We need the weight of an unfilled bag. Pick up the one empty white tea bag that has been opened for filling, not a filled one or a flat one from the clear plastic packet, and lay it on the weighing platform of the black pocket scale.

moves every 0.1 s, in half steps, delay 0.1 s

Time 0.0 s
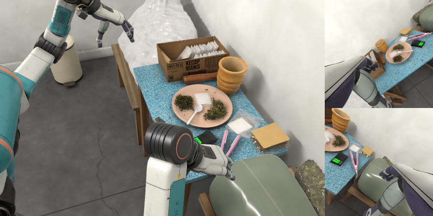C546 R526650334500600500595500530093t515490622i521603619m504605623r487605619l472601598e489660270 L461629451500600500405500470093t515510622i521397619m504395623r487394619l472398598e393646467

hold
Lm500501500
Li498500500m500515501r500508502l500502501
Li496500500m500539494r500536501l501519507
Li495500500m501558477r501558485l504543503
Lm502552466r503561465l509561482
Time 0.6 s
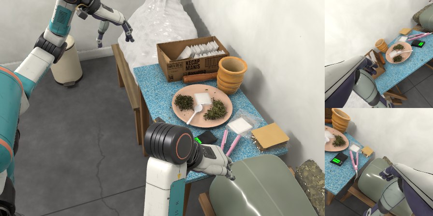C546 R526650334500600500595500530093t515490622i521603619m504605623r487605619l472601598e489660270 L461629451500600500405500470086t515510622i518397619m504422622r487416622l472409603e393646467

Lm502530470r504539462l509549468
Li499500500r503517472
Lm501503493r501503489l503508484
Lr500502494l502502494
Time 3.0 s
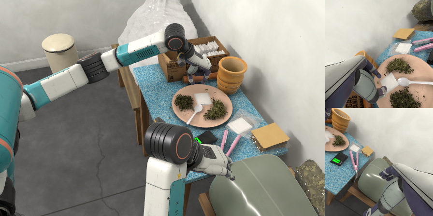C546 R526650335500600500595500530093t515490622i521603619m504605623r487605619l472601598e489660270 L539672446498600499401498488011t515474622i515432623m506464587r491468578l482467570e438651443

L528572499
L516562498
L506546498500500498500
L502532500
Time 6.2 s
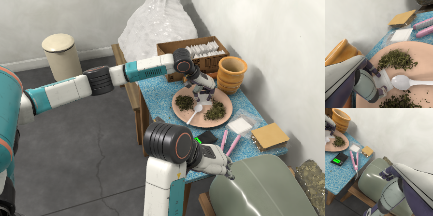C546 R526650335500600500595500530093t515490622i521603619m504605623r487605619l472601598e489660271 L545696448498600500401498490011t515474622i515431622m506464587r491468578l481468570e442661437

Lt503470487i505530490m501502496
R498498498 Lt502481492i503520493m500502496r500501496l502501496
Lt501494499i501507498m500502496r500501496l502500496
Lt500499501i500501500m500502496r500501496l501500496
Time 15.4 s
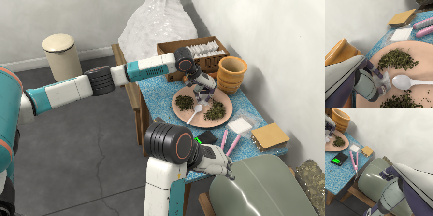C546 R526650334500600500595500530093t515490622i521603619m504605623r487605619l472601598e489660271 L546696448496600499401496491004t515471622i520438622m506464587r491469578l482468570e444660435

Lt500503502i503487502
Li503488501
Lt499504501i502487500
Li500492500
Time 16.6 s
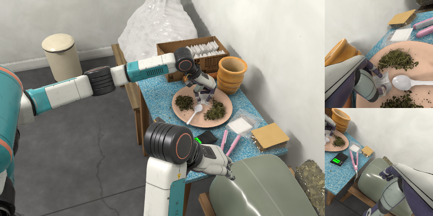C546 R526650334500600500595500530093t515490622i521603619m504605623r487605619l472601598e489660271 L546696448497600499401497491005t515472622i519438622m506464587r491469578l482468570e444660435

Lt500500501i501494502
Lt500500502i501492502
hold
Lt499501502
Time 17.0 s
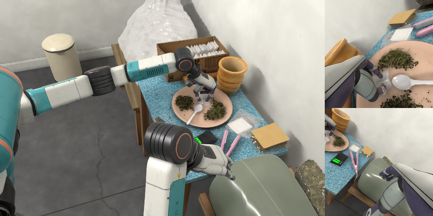C546 R526650334500600500595500530093t515490622i521603619m504605623r487605619l472601598e489660271 L546696448496600499401496490005t515471622i520437622m506464587r491469578l482468570e444660435

Lt499502501
Lt499503500
Lt499504499
Lt499504498
hold
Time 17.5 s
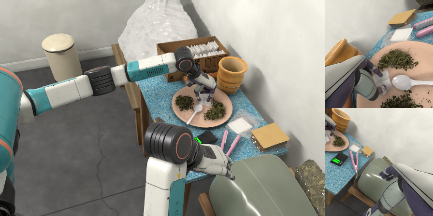C546 R526650335500600500595500530093t515490622i521603619m504605623r487605619l472601598e489660271 L546696448496600499401496490007t515471623i521434623m506464587r491469578l482468570e444660435

Lt500499499
Lt501498500
Lt501498501
hold
hold
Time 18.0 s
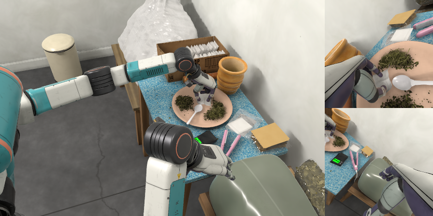C546 R526650335500600500595500530093t515490622i521603619m504605623r487605619l472601598e489660271 L546696448497600499401497491008t515472622i521434623m506464587r491469578l482468570e444660435

Lt500499500
hold
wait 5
L498510500500500500500
L498510500500500498500
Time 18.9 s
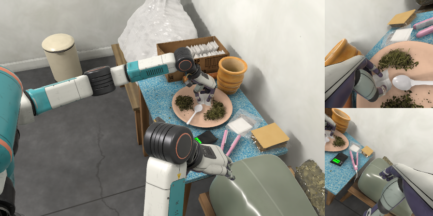C546 R526650335500600500595500530093t515490622i521603619m504605623r487605619l472601598e489660271 L546696448497600499401497491007t515471622i521434623m506464587r491469578l482468570e444660435

hold
L498510500
Lt500500501
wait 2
Lt500501501
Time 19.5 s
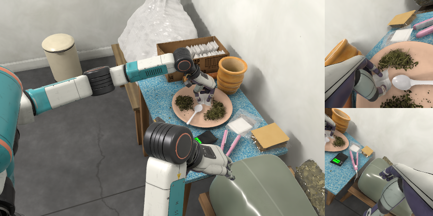C546 R526650334500600500595500530093t515490622i521603619m504605623r487605619l472601598e489660271 L546696448498600499400498491007t515471622i521433623m506464587r491469578l482468570e443661436

Lt500502501
Lt500503501
hold
Lt500504500
L498512502
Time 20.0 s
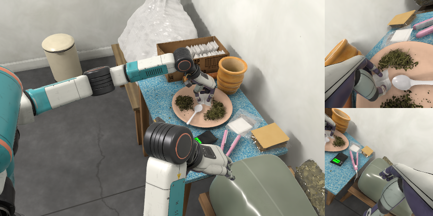C546 R526650334500600500595500530093t515490622i521603619m504605623r487605619l472601598e489660271 L546696448498600499400498491007t515471622i521433623m506464587r491469578l482468570e443661436

L498514502500500502500t500505500
hold
Lt500503501
Lt500500501
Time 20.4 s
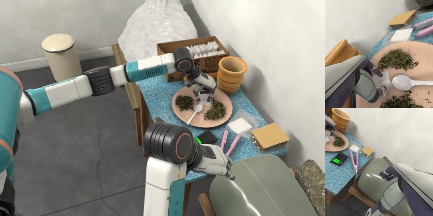C546 R526650334500600500595500530093t515490622i521603619m504605623r487605619l472601598e489660271 L546696448498600499400498491010t515474622i521434623m506464587r491469578l482468570e443661436

Lt501497501
Lt501496501
Lt501494501
Lt501494500
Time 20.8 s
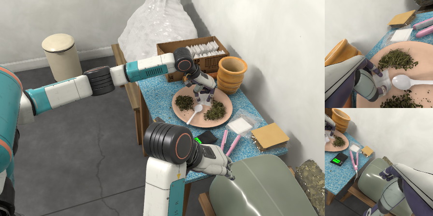C546 R526650334500600500595500530093t515490622i521603619m504605623r487605619l472601598e489660271 L546695448497600499400497491008t515472623i521433623m506464587r491469578l482468570e443661436

Lt501494500
Lt501495498
hold
Lt501499497
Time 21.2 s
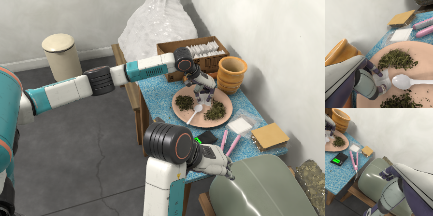C546 R526650334500600500595500530093t515490622i521603619m504605623r487605619l472601598e489660271 L545696448497600499400497491004t516468622i521433623m506464587r491469578l482468570e443661435

Lt500503498
Lt499504500i500496500
Li501495501
Lt500502502i501493501
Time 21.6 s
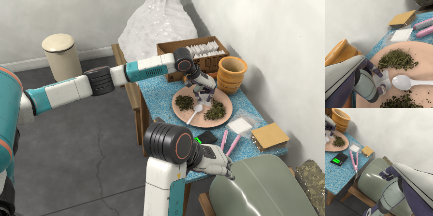C546 R526650334500600500595500530093t515490622i521603619m504605623r487605619l472601598e489660271 L546696448498600499400498491005t516470620i521434623m506464587r491469578l482468570e443661436

Li501491501
Li500495500
Li500498500
Lt500502501i500500499
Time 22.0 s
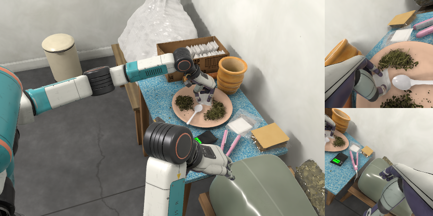C546 R526650334500600500595500530093t515490622i521603619m504605623r487605619l472601598e489660271 L546696448498600499400498491007t516470622i521432623m506464587r491469578l482468570e443661436

hold
Lt499503501
Lt499504501
hold
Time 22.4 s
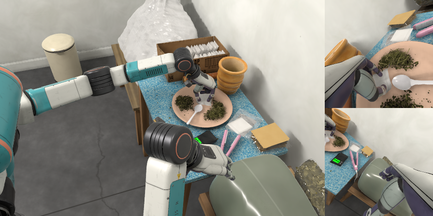C546 R526650334500600500595500530093t515490622i521603619m504605623r487605619l472601598e489660271 L546696448498600499400498491007t515470622i521432622m506464587r491469578l482468570e443661436

Lt499505502
Lt499506502
Li500499501
Lt499507502i500495501
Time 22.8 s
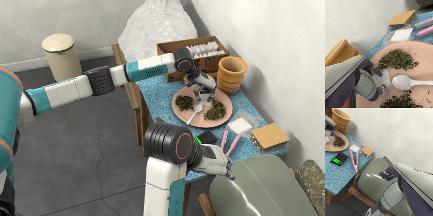C546 R526650334500600500595500530093t515490622i521603619m504605623r487605619l472601598e489660271 L546696448497600499400497491007t515471622i521432622m506464587r491469578l482468570e443661435

Lt499508501
hold
hold
L498514502t499508501
Lt499507501
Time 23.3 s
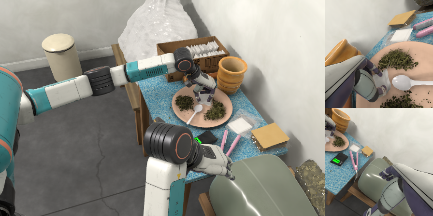C546 R526650334500600500595500530093t515490622i521603619m504605623r487605619l472601598e489660271 L546696448498600499400498491009t515472622i521432623m506464587r491469578l482468570e443661436

Lt499506501
Lt499504501
Lt499503502
Lt500502502
Lt500501502
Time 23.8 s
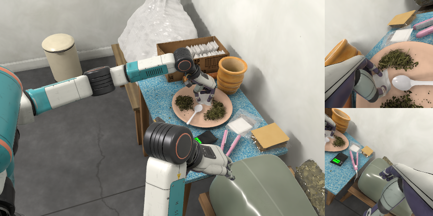C546 R526650334500600500595500530093t515490622i521603619m504605623r487605619l472601598e489660271 L546696448498600499400498491009t515472622i521432623m506464587r491469578l482468570e443661436

hold
Lt500501501
Lt500501500
Lt500501499
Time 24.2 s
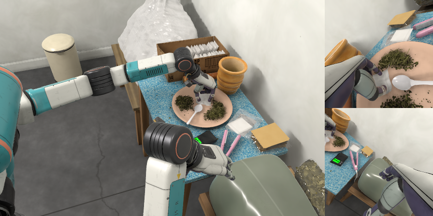C546 R526650334500600500595500530093t515490622i521603619m504605623r487605619l472601598e489660271 L546695448497600499400497491010t515471623i521428623m506464587r491469578l482468570e444661435

Lt500501498
L498516502500500502500t500501498
L498516502500500504500
Lt501500500i500498499
Lt501499501i500495499
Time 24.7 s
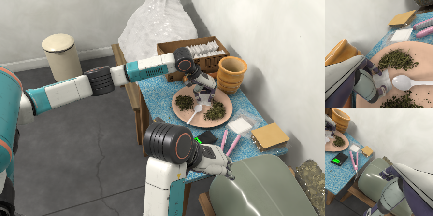C546 R526650334500600500595500530093t515490622i521603619m504605623r487605619l472601598e489660271 L546696448498600499400497491011t515472621i521428623m506464587r491469578l482468570e444661435

Li499494499
Li499494500
Lt500500501i499497501
Lt500500502i500505501
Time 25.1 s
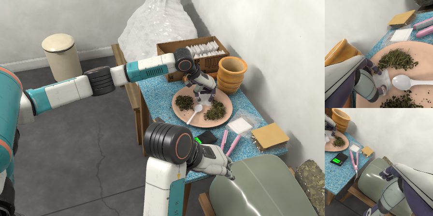C546 R526650334500600500595500530093t515490622i521603619m504605623r487605619l472601598e489660271 L546696448497600499400497491011t516471621i521426622m506464587r491469578l482468570e444661435

Li500508500
Li501508500
Lt499501501i501501500
Lt499502501i501496501
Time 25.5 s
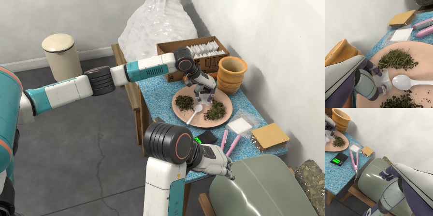C546 R526650334500600500595500530093t515490622i521603619m504605623r487605619l472601598e489660271 L546696448497600499400497491007t516470622i521432623m506464587r491469578l482468570e444660435

L498516500502500502500t499504500i500495500
hold
Lt499506499i500495500
Lt499506499i500492500
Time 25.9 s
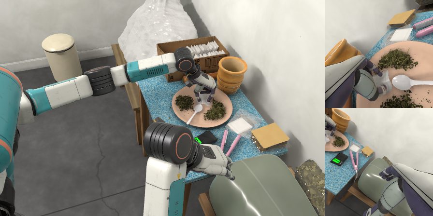C546 R526650334500600500595500530093t515490622i521603619m504605623r487605619l472601598e489660271 L546696448496600499400496491008t515471622i521431623m506464587r491469578l482468570e444660435

Li500488501
Lt500499500i500487501
Lt500496501i499489501
Lt501495501i500490500
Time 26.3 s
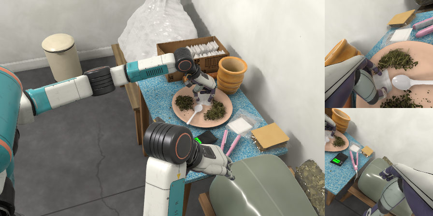C546 R526650334500600500595500530093t515490622i521603619m504605623r487605619l472601598e489660271 L546696448497600500400497491016t515476621i521427623m506464587r491469578l482468570e444661435

Li500495500
Li501499500
Lt501498500i501505500
Lt501497500i501506500
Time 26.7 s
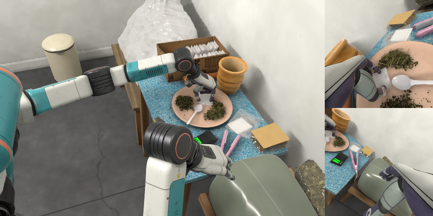C546 R526650334500600500595500530093t515490622i521603619m504605623r487605619l472601598e489660271 L546696448497600500400497491015t515472622i521421623m506464587r491469578l482468570e444661435

Lt500496499i500511499
Li500515498
Lt500498499i499517497
Lt500501500i499514498
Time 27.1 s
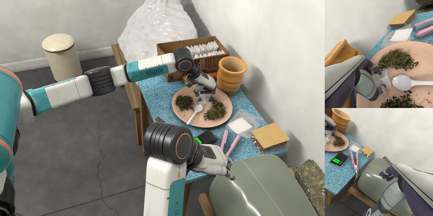C546 R526650334500600500595500530093t515490622i521603619m504605623r487605619l472601598e489660271 L546696448497600500400497491008t516469622i521428623m506464587r491469578l482468570e444661435

L498514502t500504501i500502500
Lt499508503i500491502
Lt498511503i500488502
R500500500 Lt497514504i500489502
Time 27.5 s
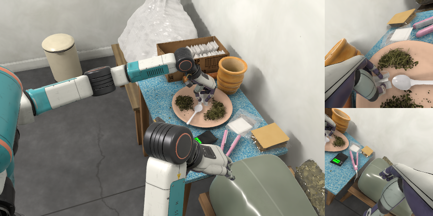C546 R526650334500600500595500530093t515490622i521603619m504605623r487605619l472601598e489660271 L546696448496600499401496491002t516468621i521439621m506464587r491469578l482468570e444660435

Lt497515503
hold
Lt498510501
Lt499507500
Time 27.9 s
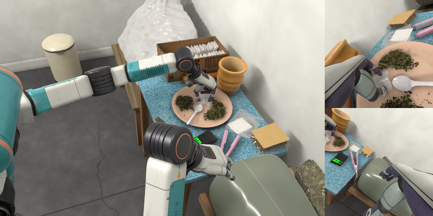C546 R526650334500600500595500530093t515490622i521603619m504605623r487605619l472601598e489660270 L546695448496600499401496491012t514474623i521429623m506464587r491469578l482468570e444660434

Lt499504499
Lt500498499
Lt502491497i501497499
Lt502491498i501495499
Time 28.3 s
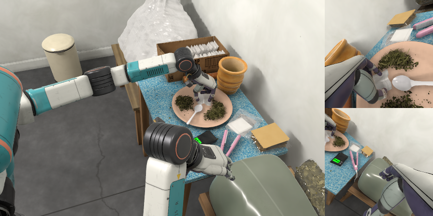C546 R526650334500600500595500530093t515490622i521603619m504605623r487605619l472601598e489660270 L546696448497600499400497491016t514478623i521429623m506464587r491469578l482468570e444660435

Lt501496500i501494499
Li501494500
Lt501494501i500497501
Lt502486501i500503501
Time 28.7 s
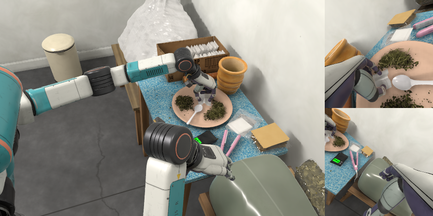C546 R526650334500600500595500530093t515490622i521603619m504605623r487605619l472601598e489660270 L546696448497600500400497491009t515470621i522427622m506464587r491469578l482468570e444661435

Lt502481499i499503501
Lt502478497i499501501
Lt502479494
Lt501486494i500499500
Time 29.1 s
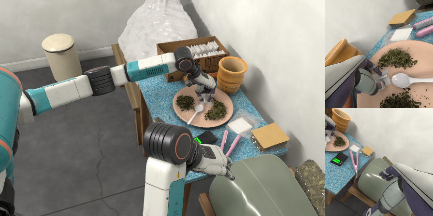C546 R526650334500600500595500530093t515490622i521603619m504605623r487605619l472601598e489660270 L545695448496600499401496491000t517458623i521428623m506463587r491469578l482468570e444660435

Lt498500497
Lt497510501i501493500
Lt497513503i502492499
Lt497511503
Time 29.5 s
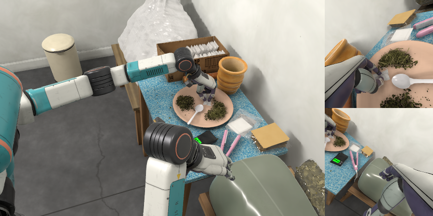C546 R526650334500600500595500530093t515490622i521603619m504605623r487605619l472601598e489660270 L546696448497600500400497491000t519451619i521430623m506463587r491469578l482468570e444660435

Lt498508502i502491500
Lt498506502i501492501
Lt497510503i499501501
Lt496512503i498508500
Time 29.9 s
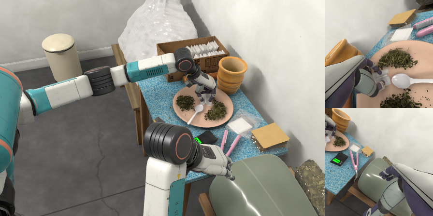C546 R526650334500600500595500530093t515490622i521603619m504605623r487605619l472601598e489660270 L546696448497600500400497491001t517460621i522425622m506464587r491469578l482468570e444661435

Lt496513503i498508500
Lt496514503i499503500
Lt496513503i501498501
Lt496511502
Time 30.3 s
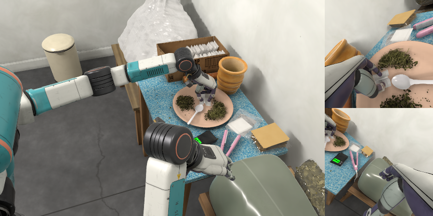C546 R526650334500600500595500530093t515490622i521603619m504605623r487605619l472601598e489660270 L546696448497600499400497491001t516463622i520431623m506464587r491469578l482468570e444660435

Lt497507501
Lt498503501i500498500
Lt499496499
Lt500491498i500494500
Lt501486496i500498499
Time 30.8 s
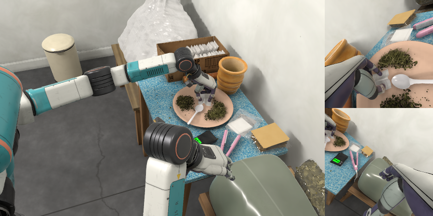C546 R526650334500600500595500530093t515490622i521603619m504605623r487605619l472601598e489660270 L546695448497600499400497491005t514467622i521429623m506464587r491469578l482468570e444660435

Lt502484495i500497500
Lt502497500i500496500
Lt502503501i500495500
Lt501505502i500494501
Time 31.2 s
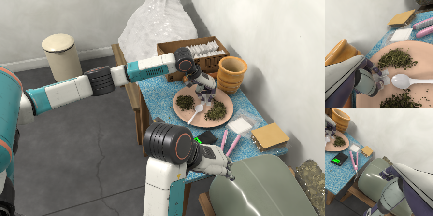C546 R526650334500600500595500530093t515490622i521603619m504605623r487605619l472601598e489660270 L546696448497600499400497491000t515457620i521429623m506463587r491469578l482468570e444661435

Lt501504501i500493501
Lt499506502i499496501
Lt500503501i500494501
Li500496500
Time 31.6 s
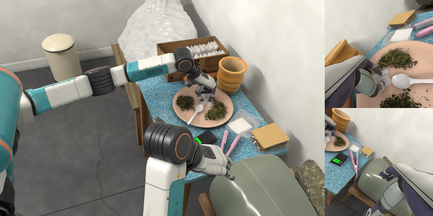C546 R526650334500600500595500530093t515490622i521603619m504605623r487605619l472601598e489660270 L546696448497600500400497491001t517461622i521427623m506463587r491469578l482468570e444661435

Lt499503501
Li501493500
Lt498504500i501495499
hold
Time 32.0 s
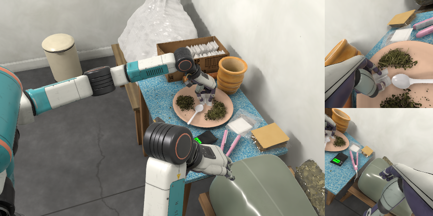C546 R526650334500600500595500530093t515490622i521603619m504605623r487605619l472601598e489660270 L546696448497600499400497491002t516462622i521426623m506464587r491469578l482468570e444660435

Li501497499
Lt499501500i501501500
Lt498499500i500505501
Lt499496500i500508501
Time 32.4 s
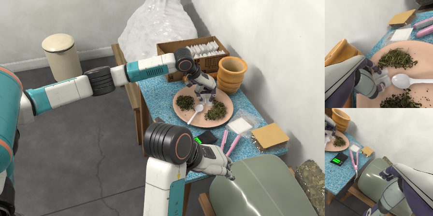C546 R526650334500600500595500530093t515490622i521603619m504605623r487605619l472601598e489660270 L546696448497600500400497491004t516463621i522424622m506464587r491469578l482468570e444661435

Lt500501501i494502501
Lt501499501i494502500
L496514502t500498500i494503499
Lt500498500i497506499
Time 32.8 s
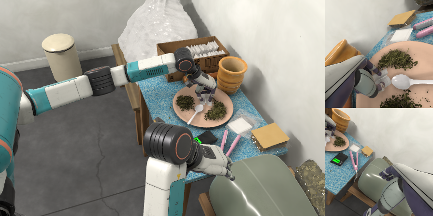C546 R526650334500600500595500530093t515490622i521603619m504605623r487605619l472601598e489660270 L546696448497600500400497491001t515462622i517427624m506464587r491469578l482468570e444661435

L496512502t500498500i500509499
L496510500t500498500i501505500
hold
L498508500t499498501i500503500
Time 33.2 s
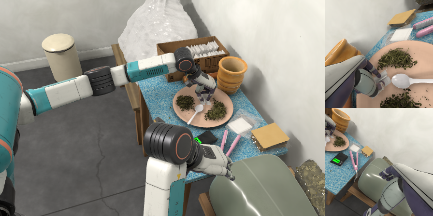C546 R526650334500600500595500530093t515490622i521603619m504605623r487605619l472601598e489660270 L546696448496600500400496491000t515460622i515433623m506463587r491469578l482468570e444660435

Li500504499
L500506500t499497500i500505499
Lt499496500
Li500498500
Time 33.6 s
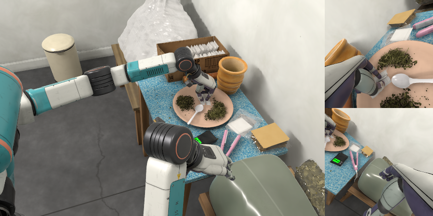C546 R526650334500600500595500530093t515490622i521603619m504605623r487605619l472601598e489660270 L546695448496600500401496491000t515459622i516437622m506463588r491469578l482468570e444660435

Lt500495500
Lt500494499
Li499498501
Lt499493499i499496501
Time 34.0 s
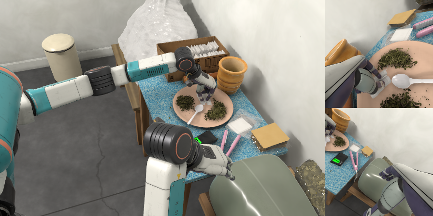C546 R526650334500600500595500530093t515490622i521603619m504605623r487605619l472601598e489660270 L546695448496600500401496491000t516459623i516436622m506462588r491469578l482468570e444660435

Lt501483492i501509498m500502497r500501498l501500499
Lt504467481i505528491m500502496r501501496l501501497
Lt507456468i508541480l502501496
Lt505461472i507536482m500502496r500501496l502501496
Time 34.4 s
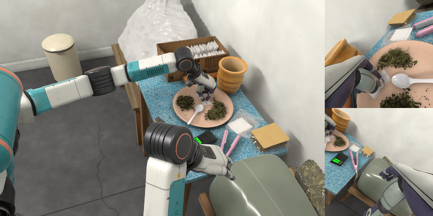C546 R526650334500600500595500530093t515490622i521603619m504605623r487605619l472601598e489660270 L546696448496600500401496491000t517453621i516439622m506462587r491469577l482468569e444660435

Lm500502496r500501496l502500496
Lr500501496l501501496
Lm501502496r500501496l501501496
Lm501502496r500501496l500501496
